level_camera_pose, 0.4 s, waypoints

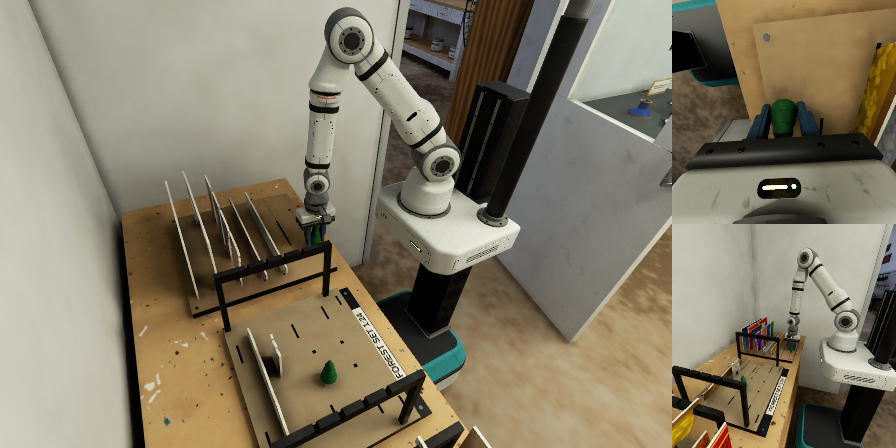R -23 778 873, 0 100 0, -89 0 -45, 37. Base. Camera 816, 4 63 77, 100 -6 0
R494694468500600500411500455037 B500500500

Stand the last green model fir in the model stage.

R498659451500600500411500455000
